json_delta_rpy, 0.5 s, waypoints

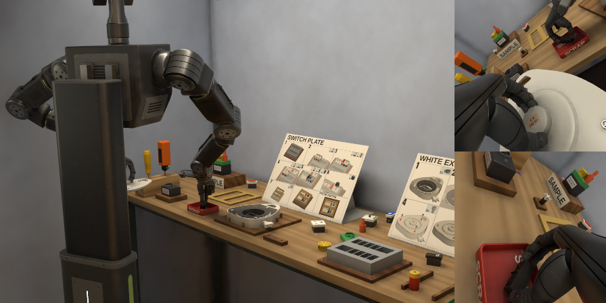R 545 16 38, -1 0 -100, 93 37 -1, 39, tips 12 7 104, 20 59 106, 5 58 105, -9 36 47, -18 35 43. L 336 227 152, 0 0 -100, -98 20 0, 34, tips 12 -15 104, 20 -60 105, 6 -62 105, -8 -36 47, -18 -35 43. Base. Camera -1344 -1073 669, 87 45 -20, 45 -89 -3

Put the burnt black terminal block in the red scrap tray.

{"right": {"position": {"x": -0.1, "y": 0.1, "z": -11.4}, "rotation": {"roll": -0.1, "pitch": -0.5, "yaw": 0.0}, "grip": 0.30, "thumb": {"thumb_x": 0.5, "thumb_y": 14.7, "thumb_z": -1.1}, "index": {"index_x": -1.0, "index_y": -6.8, "index_z": -1.4}, "middle": {"middle_x": -0.2, "middle_y": -6.0, "middle_z": -1.8}, "ring": {"ring_x": -0.3, "ring_y": -0.6, "ring_z": -0.2}, "little": {"little_x": 0.4, "little_y": 0.0, "little_z": -0.1}}, "left": {"position": {"x": -0.1, "y": 0.0, "z": 0.2}, "grip": 0.23, "thumb": {"thumb_x": 3.0, "thumb_y": -21.0, "thumb_z": -5.0}, "index": {"index_x": -2.1, "index_y": 12.6, "index_z": -3.2}, "middle": {"middle_x": 0.0, "middle_y": 9.7, "middle_z": -3.5}, "ring": {"ring_x": -0.2, "ring_y": 0.6, "ring_z": 0.5}, "little": {"little_x": 0.4, "little_y": 0.0, "little_z": 0.1}}, "base": {"forward": 0.0, "left": 0.1, "turn_left": 0.0}}
